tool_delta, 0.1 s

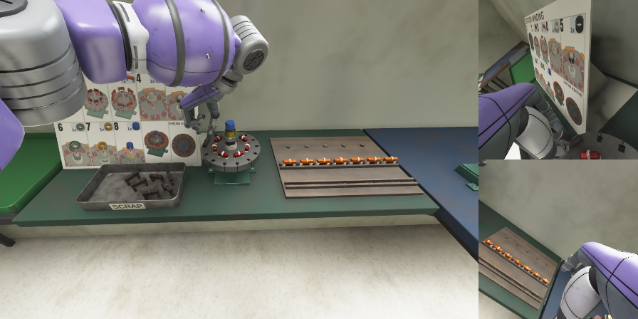R 419 70 207, 0 100 0, -4 0 100, 72, tips 15 -12 123, 15 106 124, 6 43 74, -10 40 66. L -92 257 412, 0 100 0, 98 0 -18, 6, tips 15 -32 124, 16 -62 125, 7 -44 74, -10 -40 66. Base. Head -3 41. Camera 385, 0 66 75, 100 0 0

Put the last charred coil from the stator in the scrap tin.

R500500500500500500499t500500500i500500500m500500500r500500500 L501501507500500500501t500500500i500500500m500500500r500500500 B500500500
